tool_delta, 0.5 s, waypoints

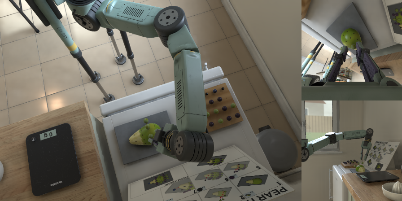R -21 725 121, -35 90 25, -36 11 -92, 25. Base. Camera 1699, -6 94 32, 100 6 0

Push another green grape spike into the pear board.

R624365456467505468500 B500500500
